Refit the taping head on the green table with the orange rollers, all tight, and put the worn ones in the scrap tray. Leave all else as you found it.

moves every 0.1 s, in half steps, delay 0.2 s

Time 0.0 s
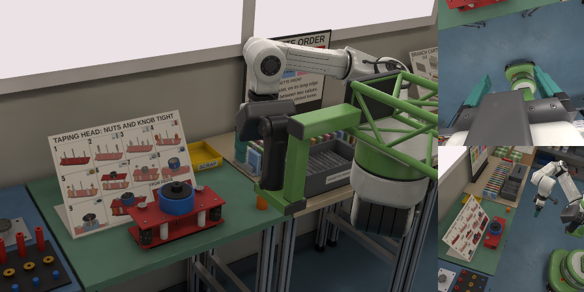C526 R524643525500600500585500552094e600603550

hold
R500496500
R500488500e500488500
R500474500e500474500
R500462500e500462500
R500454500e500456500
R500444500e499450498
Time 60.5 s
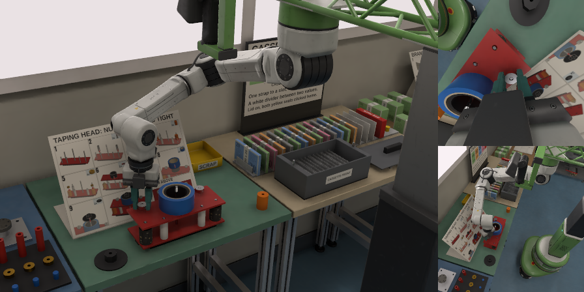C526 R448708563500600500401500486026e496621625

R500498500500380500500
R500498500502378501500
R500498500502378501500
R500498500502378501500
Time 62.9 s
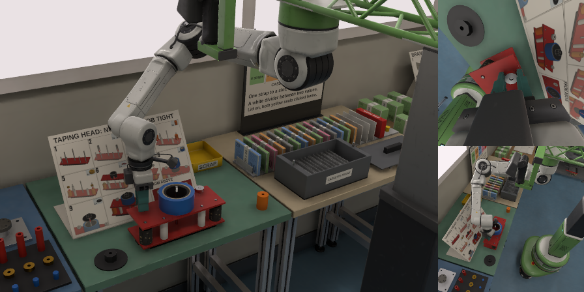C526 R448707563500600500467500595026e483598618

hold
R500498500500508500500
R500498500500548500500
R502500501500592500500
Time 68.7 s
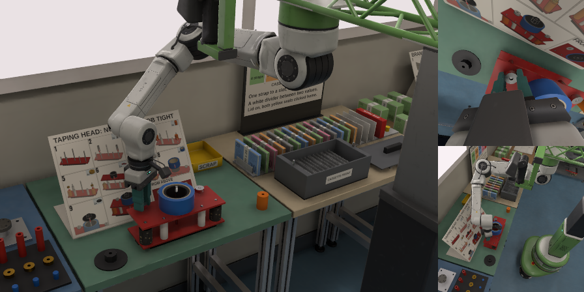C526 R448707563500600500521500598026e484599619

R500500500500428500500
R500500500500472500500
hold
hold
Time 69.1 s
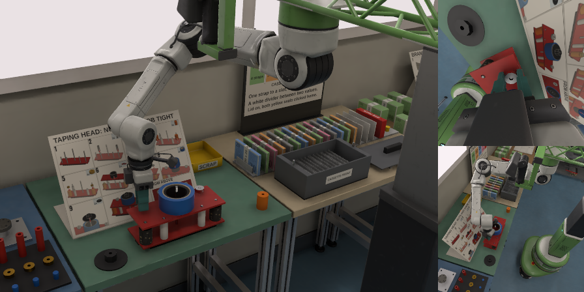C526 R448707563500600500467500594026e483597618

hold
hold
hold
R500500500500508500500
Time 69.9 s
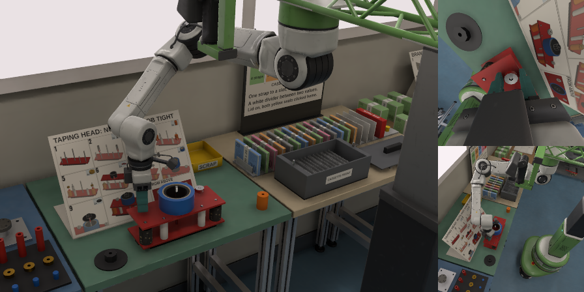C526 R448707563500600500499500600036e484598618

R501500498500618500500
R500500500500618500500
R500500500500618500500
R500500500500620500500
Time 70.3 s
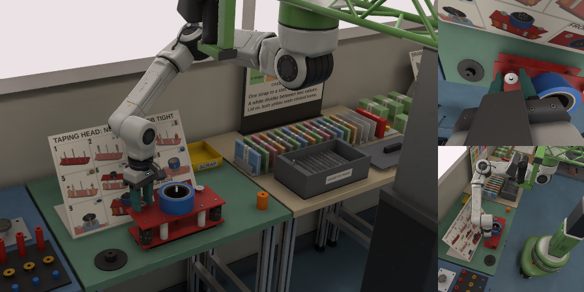C526 R448707563500600500575500566036e485601620

R500500500500620500500
R500498500500618500500
R501498498500618500500
R501500498500618500500
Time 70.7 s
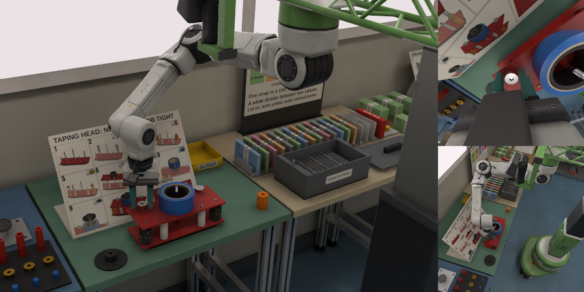C526 R448707563500600500599500487036e486604621

R500500500500618500500
R500500500500618500500
R500500500500620500500
R500498500500620500500e510512507
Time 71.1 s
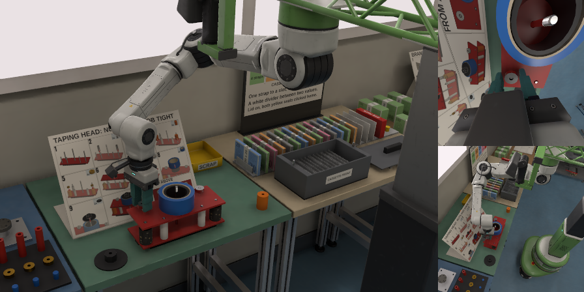C526 R448707563500600500555500417036e489607622

R500498500500618500500
R502500501500618500500
R501500498500618500500
R501500498500618500500
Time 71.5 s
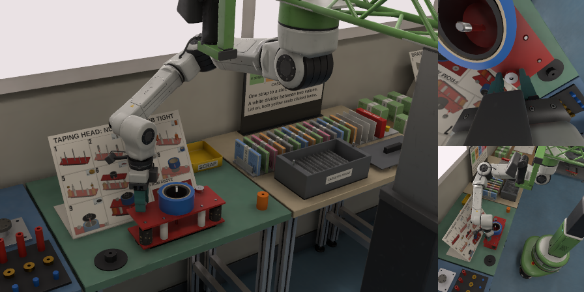C526 R448707563500600500473500404036e491611623

R500500500500618500500
R502500501500612500464
R500498500500572500500
hold
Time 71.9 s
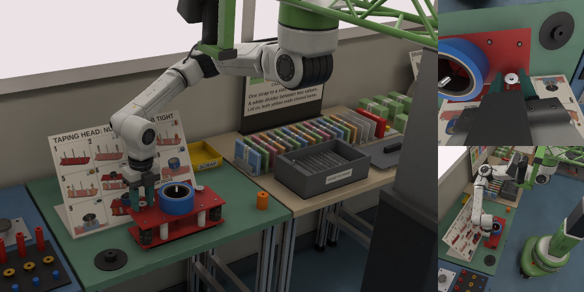C526 R448707563500600500410499456036e494617624

hold
hold
R500500500
R500500500500492500500
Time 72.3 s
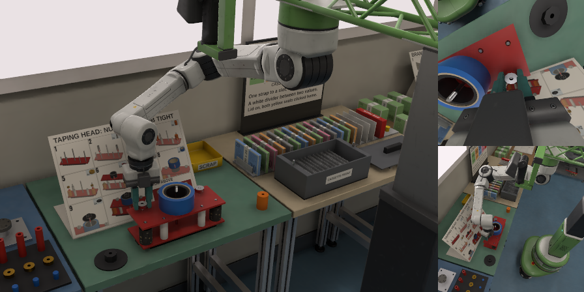C526 R448707563500600500406500467026e494617624

R500500500500452500500
R500500500500406500500
R500500500502382501500
R500500500502378501500
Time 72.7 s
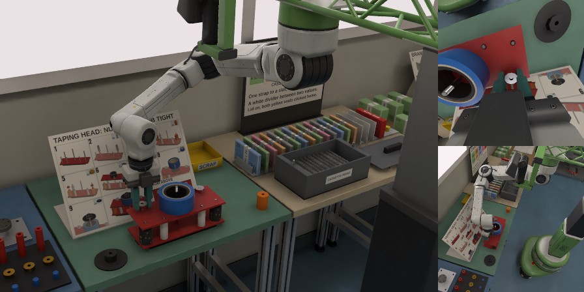C526 R448707563500600499422500438026e493615624

R500500500500376500500
R500500500500376500500
R500500500502376501500
R500500500502376501500
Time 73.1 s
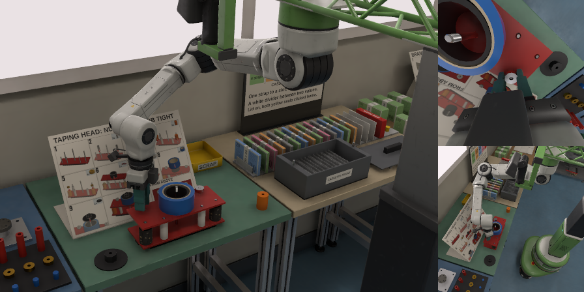C526 R448707563500600500499500400026e490609623

R500500500500376500500
R500500500500378500500
R500500500502378501500
R500500500500376503500
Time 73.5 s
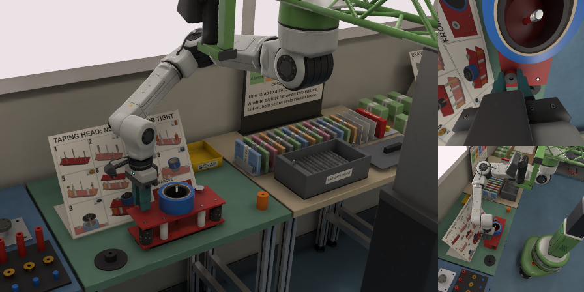C526 R448707563500600500577500436026e487605622

R500500500499376502500
R500500500500376500500
R500500500502376501500
R500500500502376501500
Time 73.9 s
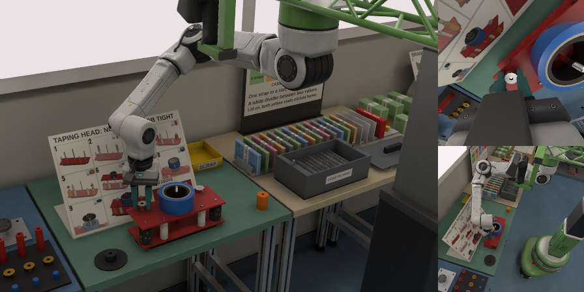C526 R448707563500600500598500520026e485602620

R500500500500378500500
R500500500500378500500
R500500500500376500500
R500500500500376500500
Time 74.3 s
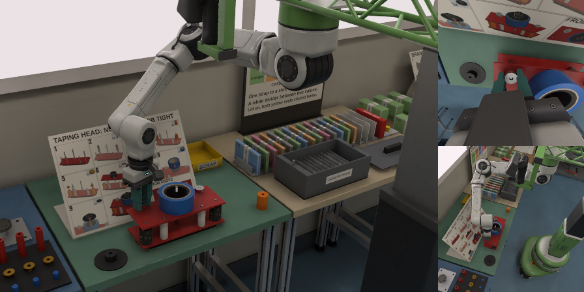C526 R448707563500600500547500588026e484599619

R500500500500376500500
R500500500499384502500
R500498500499426502500
R502494501500472500500
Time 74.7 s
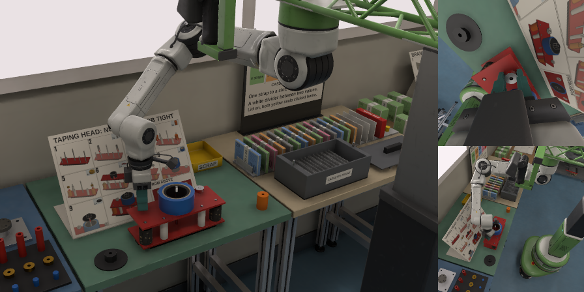C526 R448707563500600500462500592026e483597618

hold
hold
hold
R500484500
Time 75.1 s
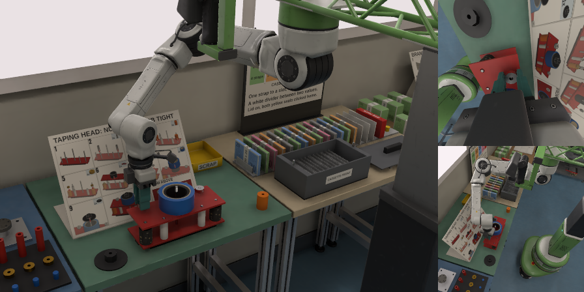C526 R448706563500600500451500587026e483596618

R500468500
R500454500
R498450496500502500500
R489464495500516500500
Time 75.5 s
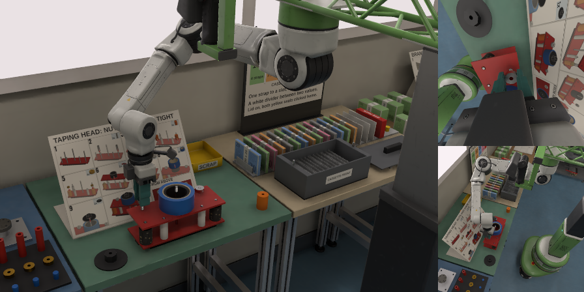C526 R448701563500600500451500587026e484592619

R480488491500534500500
R466514486500560500500
R455530478500582500500
R445540473500596500500
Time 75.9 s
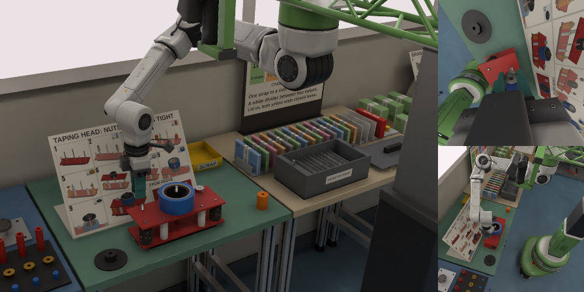C526 R444697562500600500473500596026e482591617

R441542473500602500500e462540453
R440544474500604500500
R441544473499604502500
R441544473500604503500
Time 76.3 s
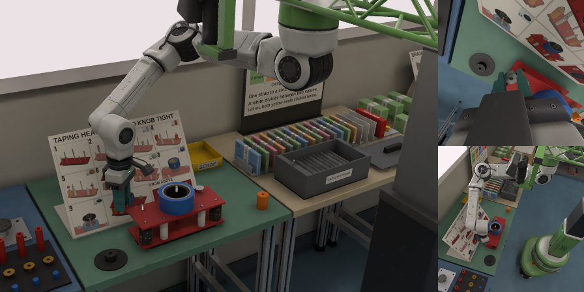C526 R432706556501600500544500590026e475600608

R439542472502604501500
R441544473500602500500
R446548476499596502500
R458552483500572503500
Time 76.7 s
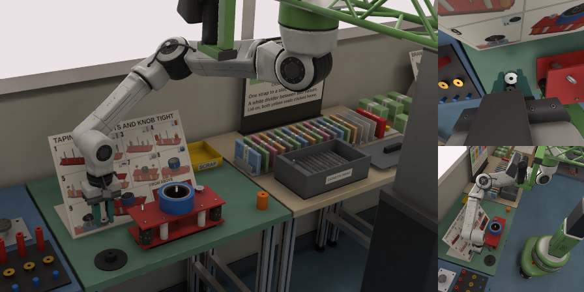C526 R419716550501600500593499536026e469611597

R474550489500546503500
R487542494499524502500
R497532498
R500518500
